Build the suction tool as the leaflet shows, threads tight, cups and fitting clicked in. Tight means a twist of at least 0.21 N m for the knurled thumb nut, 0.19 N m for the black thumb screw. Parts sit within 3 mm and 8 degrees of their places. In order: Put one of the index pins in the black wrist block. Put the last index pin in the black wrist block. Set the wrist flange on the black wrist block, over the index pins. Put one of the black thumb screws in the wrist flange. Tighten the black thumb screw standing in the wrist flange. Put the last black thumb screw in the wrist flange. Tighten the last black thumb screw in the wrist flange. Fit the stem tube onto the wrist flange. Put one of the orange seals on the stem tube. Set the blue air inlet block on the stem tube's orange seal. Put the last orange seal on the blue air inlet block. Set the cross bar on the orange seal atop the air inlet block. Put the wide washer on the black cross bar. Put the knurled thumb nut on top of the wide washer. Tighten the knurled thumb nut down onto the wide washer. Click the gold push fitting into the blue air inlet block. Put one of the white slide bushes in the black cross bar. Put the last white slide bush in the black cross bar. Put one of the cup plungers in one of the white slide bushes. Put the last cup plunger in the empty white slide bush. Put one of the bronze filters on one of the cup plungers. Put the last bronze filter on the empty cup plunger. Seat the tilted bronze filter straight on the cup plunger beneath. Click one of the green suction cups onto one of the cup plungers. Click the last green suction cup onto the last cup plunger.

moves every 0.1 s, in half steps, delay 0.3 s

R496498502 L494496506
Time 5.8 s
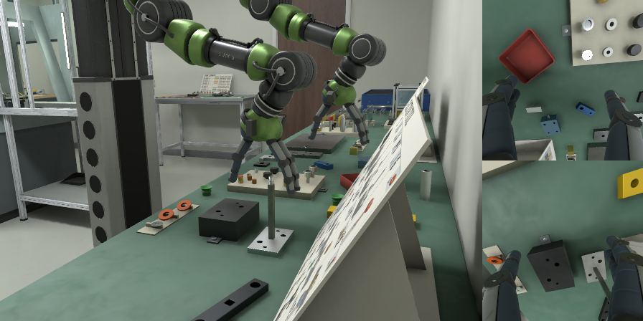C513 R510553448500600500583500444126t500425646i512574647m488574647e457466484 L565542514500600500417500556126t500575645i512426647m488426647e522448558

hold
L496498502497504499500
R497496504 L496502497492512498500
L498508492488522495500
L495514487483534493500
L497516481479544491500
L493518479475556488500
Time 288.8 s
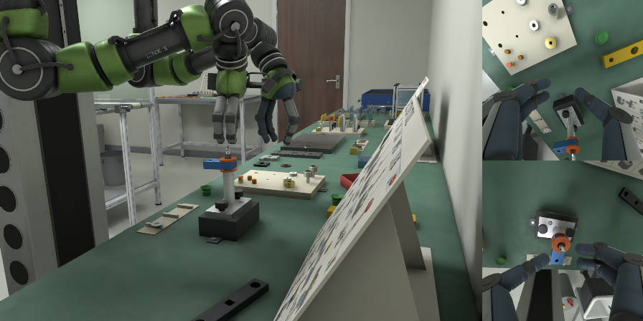C513 R493530437492599486487485402035t500473630i512525631m488526631e412493422 L521534471500600500560500420037t500527645i512474646m488473647e436493527

hold
Rt500491499i500511499m500511499
Ri500506499
hold
R497484499501502496500
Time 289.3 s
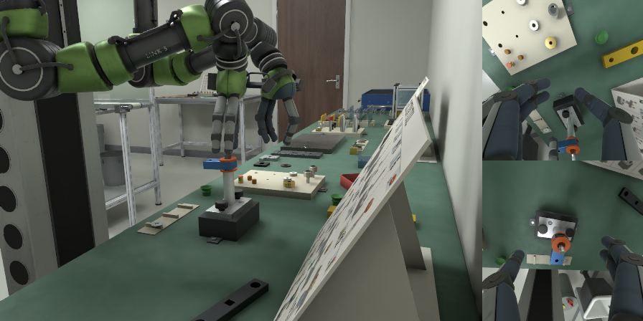C513 R493530437492599486487485402118t500430646i512566648m488566648e412493422 L521534471500600500560500420037t500527645i512474646m488473647e436493527

R497456497501502489500
R496432489501496477500
R493420473500486460500
R491438459495468451500
R490472449486448450500
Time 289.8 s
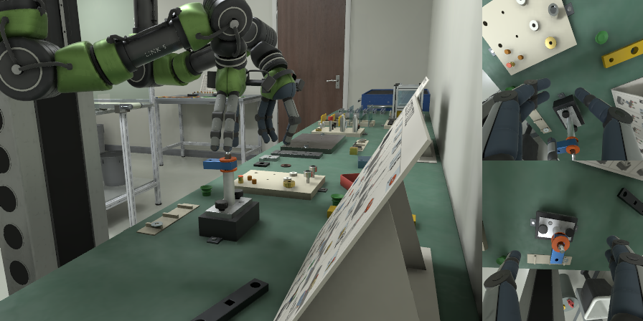C513 R494529437493599487486486402126t500425646i512574647m488574647e412493421 L521534471500600500560500420037t500527645i512474646m488473647e436493527

R491506444477432455500t500508500i500492500m500492500
R491528444468424460500t500512500i500488500m500488500
R493536445464420465500t500511500i500489500m500489500
R496536449459420469500t500510499i500490499m500490499
R497536451455420470500t500511499i500490499m500490499
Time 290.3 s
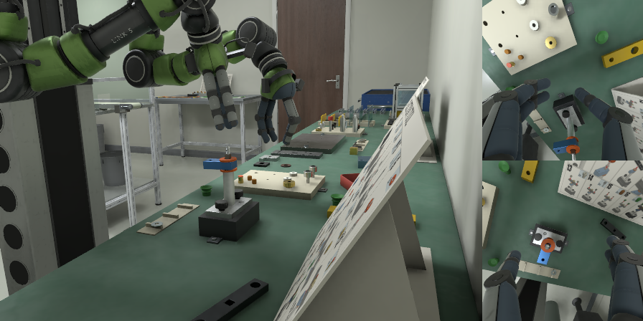C513 R493519429525596485505483402126t500427646i512572647m488572647e400493421 L521533471500600500560500420037t500527645i512474646m488473647e436493527

R496534453452422473500t500511500i500489500m500489500
R494534454447422477500t500512500i500488500m500488500
R493532452444424482500t500512500i500488500m500488500
R495532451442424489500t500512500i500488500m500488500
R496530453442424497500t500512500i500488500m500488500
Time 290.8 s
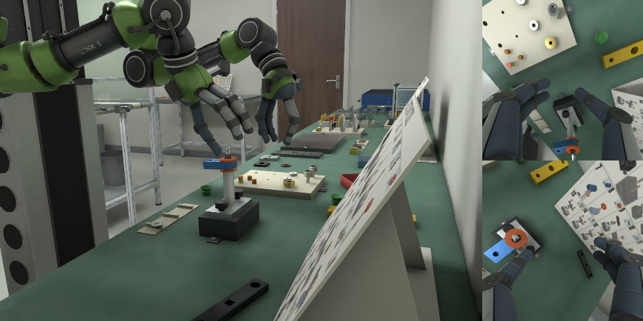C513 R494526419555582483546453425091t500445645i512554646m488554646e388492422 L521534471500600500560500420037t500527645i512474646m488473647e436493527

R498530454444424507500t500512500i500488500m500488500
R501530456444426516500t500512500i500488500m500488500
R503530455446426521500t500503500i500498500m500498500
R503530457447424525500t500506499i500495499m500495499
R501530458448424529500t500501500i500499500m500499500
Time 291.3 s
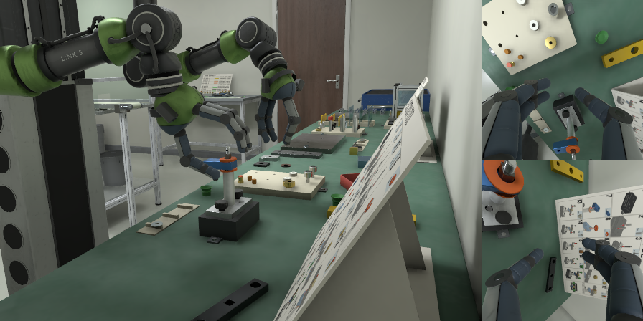C513 R494532409569571487568430479055t500463646i512536647m488536647e382491423 L521533471500600500560500420037t500527645i512474646m488473647e436493527

R502530460450424528500t500505499i500496499m500496499
R503530457452422528500t500501500i500498500m500497500
R503530455454422527500t500502500m500498500
R502528453455420529500t500505499i500497500m500497500
R498526454457420528500t500501500i500500501m500499500
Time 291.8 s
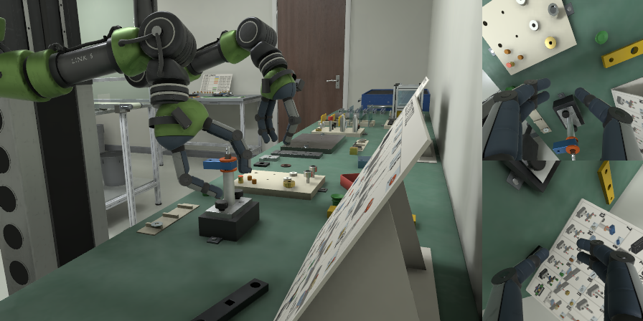C513 R495538401562579495573445540041t500471645i512529646m488529646e388492423 L521534471500600500560500420037t500527645i512474646m488473647e436493527

R496528455458418528500t500499500i500500501
R498528454460418527500t500497501
R500528454463416529500
R502528453465416528500
R501530451467416529500m500501500
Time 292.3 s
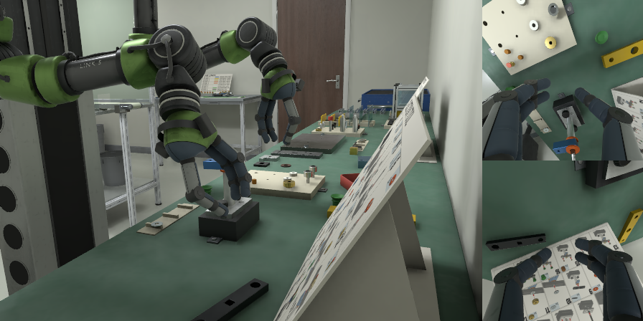C513 R495544392547588500545476586036t500474645i512528647m488526646e391493422 L521534471500600500560500420037t500527645i512474646m488473647e436493527

R501532449469414529500
R502534447474414529500
R503534442476412529500
R504536440482412529500
R503542438486410530500
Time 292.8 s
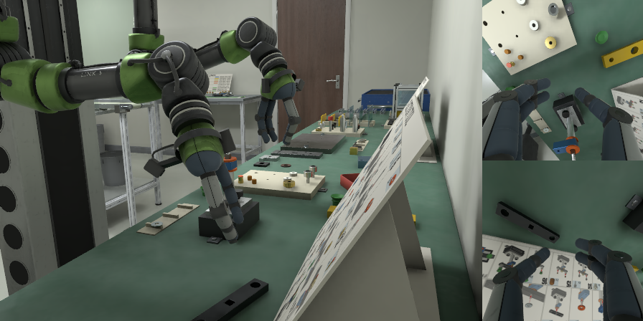C513 R495550384530595501497500600038t500472646i512528647m488527646e394493423 L521533471500600500560500420037t500527645i512474646m488473647e436493527

R504546440494420529500
R505552448501438529500
R503546463505460523500
hold
R498514492
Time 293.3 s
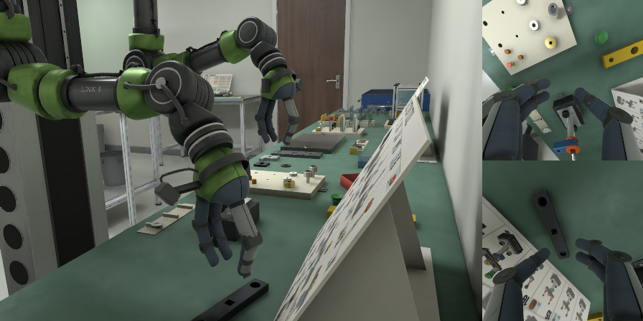C513 R496559372507600501436504577038t500472646i512528647m488527646e402493420 L521533471500600500560500420037t500527645i512474646m488473647e436493527

hold
hold
hold
hold
hold
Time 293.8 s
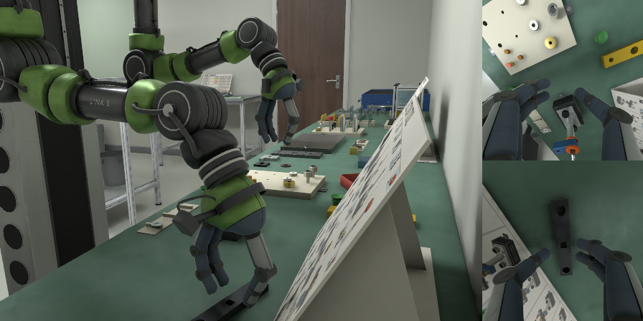C513 R496565367496600504423495564038t500472646i512528647m488527646e409493416 L521534471500600500560500420037t500527645i512474646m488473647e436493527

R496512499
R494524500499500503500
R492532501
R494530500
hold
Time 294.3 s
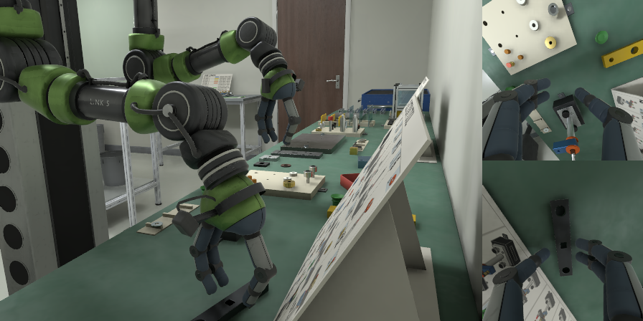C513 R496565367496600504423495564038t500472646i512528647m488527646e409493416 L521534471500600500560500420037t500527645i512474646m488473647e436493527

R496510501
hold
Rt500503500i500495499m500497500
Rt500504500i500494499m500496500
Ri500494500
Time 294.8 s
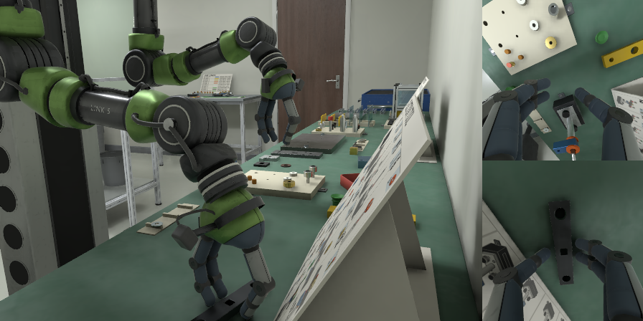C513 R495569366496600503423495564037t500473645i512528647m488527646e410493416 L521533471500600500560500420037t500527645i512474646m488473647e436493527

Rt500504500i500495500m500496500
Ri500495500m500496500
Rt500504501i500501500m500496501
Ri500502500m500496501
Rt500504500m500496500
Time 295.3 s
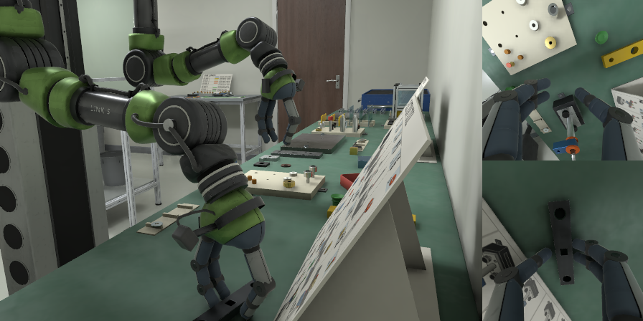C513 R496569366496600502423496564030t500475645i512522647m488523646e410493416 L521534471500600500560500420037t500527645i512474646m488473647e436493527

Rt500505500m500494500
Rt500505500m500497500
Rt500503499i500497499m500497499
Rt500508497i500492498m500492497
Rt500514495i500488497m500488495
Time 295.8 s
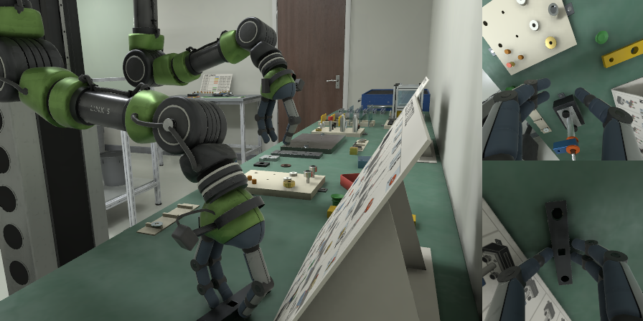C513 R495569366497600502423496564025t500478645i512522647m488518647e410493416 L521534471500600500560500420037t500527645i512474646m488473647e436493527

Rt500515495i500489497m500487495
Rt500515495m500487495
R493500504
R495494504
R495482504
R499470503
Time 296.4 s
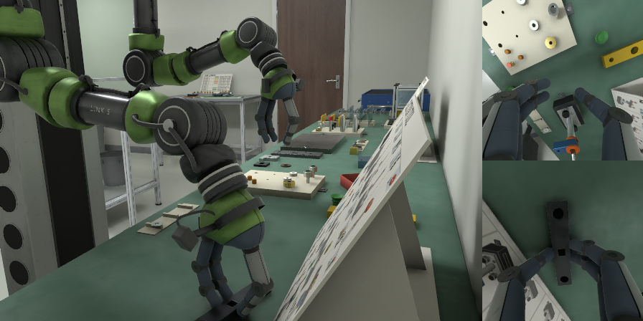C513 R495570366496600503423495564021t500479644i512518646m488517647e410493416 L521533471500600500560500420037t500527645i512474646m488473647e436493527

R498470501
hold
R498490501
hold
hold
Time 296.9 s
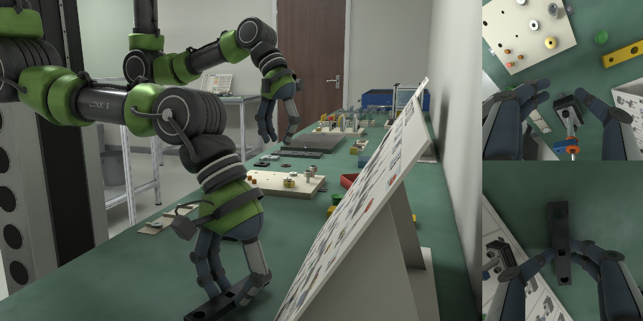C513 R495566367495600503423494564021t500480644i512518646m488517647e409493417 L521533471500600500560500420037t500527645i512474646m488473647e436493527

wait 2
R498480521500498500500
R497462545500496500500
R496446575499494498500
R497436595500490500500
R495428611500488500500
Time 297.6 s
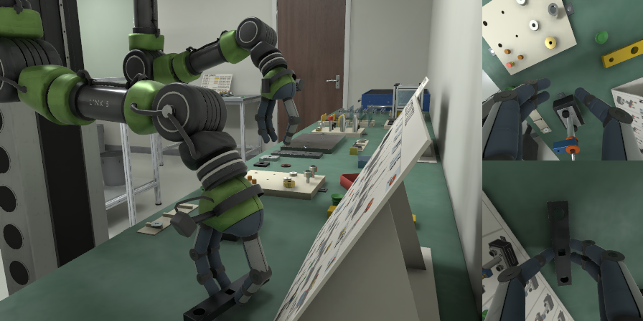C513 R495565367495600503423494564021t500480644i512518646m488517647e409493417 L521533471500600500560500420037t500527645i512474646m488473647e436493527

R498420618500486500500
R498416620500484500500
R499414622502482499500
R497412625502480499500
R492410628502482499500
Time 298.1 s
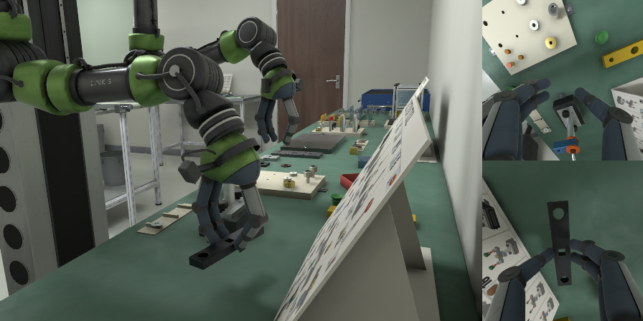C513 R495553385495600502419495559020t500480644i512518646m488517647e401493421 L521533471500600500560500420037t500527645i512474646m488473647e436493527

R491408631500482500500
R489408631500482500500
R491412631500484500500
R494418626503484501500
R497438616503488501500
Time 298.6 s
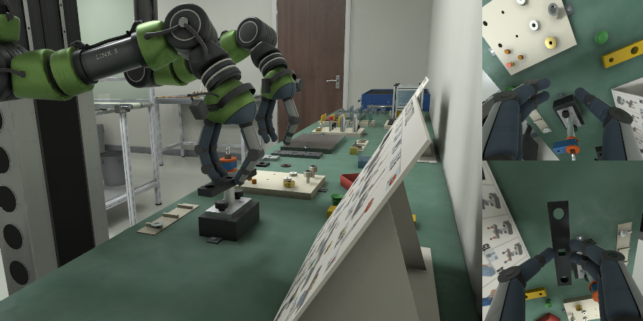C513 R494536409496600501413496549020t500480644i512518646m488517647e396493421 L521534471500600500560500420037t500527645i512474646m488473647e436493527

R497462604503490501500t500513496i500490496
R496498575
R497524543
R495528518
R495520506
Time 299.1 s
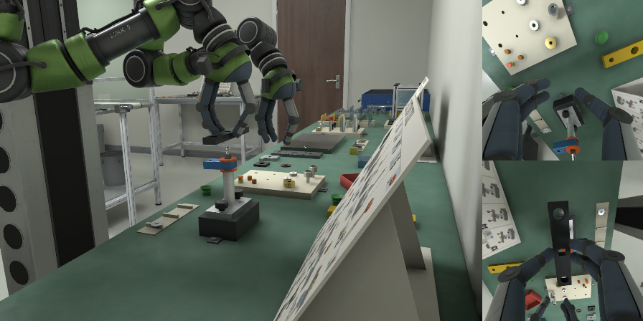C513 R493522433496600501408496540021t500480644i512518646m488517647e400493420 L521534471500600500560500420037t500527645i512474646m488473647e436493527

hold
hold
hold
hold
R497504499499500498500
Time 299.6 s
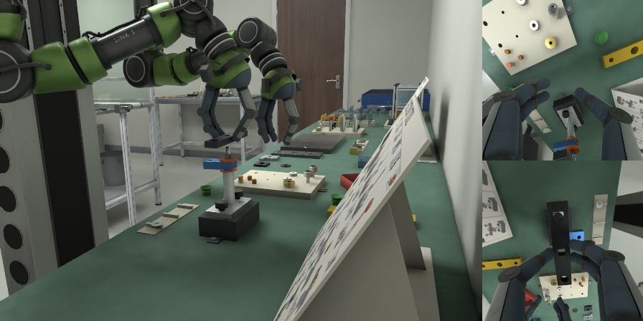C513 R493525438495600501408495539021t500479645i512518646m488517647e400493420 L521533471500600500560500420037t500527645i512474646m488473647e436493527

R497508497501500497500
R496510495
R496510495
R497510497
R497510499
R498510501
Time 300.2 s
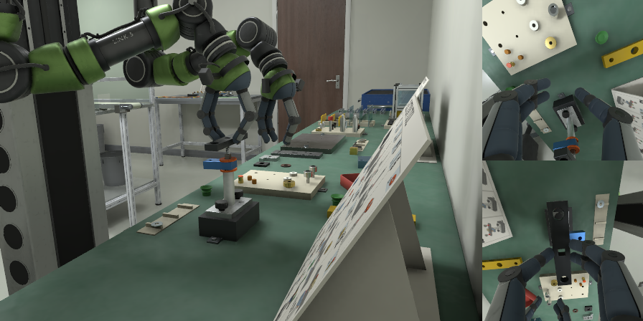C513 R493527438496600502408496539021t500479645i512518646m488517646e399493420 L521534471500600500560500420037t500527645i512474646m488473647e436493527

R498510501
R498510501
R498508501
R498506501
hold
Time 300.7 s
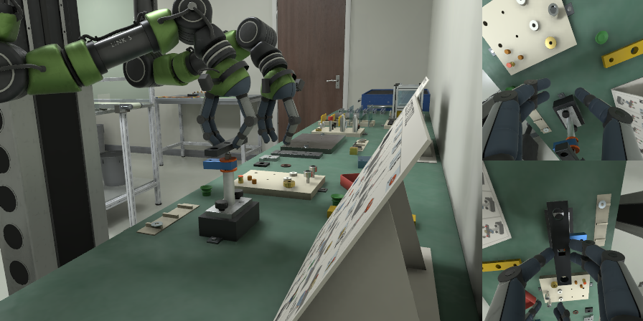C513 R493529438496600502408496539021t500479645i512518646m488517646e398493420 L521534471500600500560500420037t500527645i512474646m488473647e436493527

hold
hold
R498500501
R498502501501500497500
R498504501
R496506499
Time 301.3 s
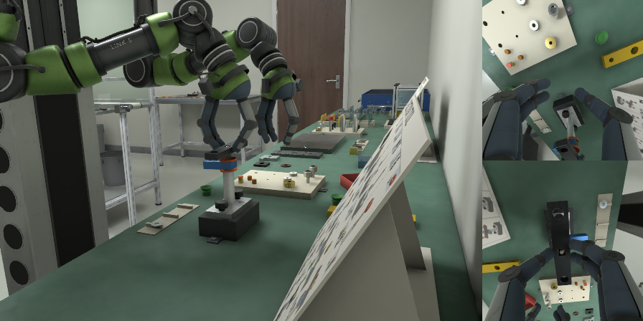C513 R493530438496600502408496539021t500479645i512518646m488517646e398493420 L521534471500600500560500420037t500527645i512474646m488473647e436493527

R497508499
R497508499
R497508499
R497508499
R497506499t500512496i500491497m500488496
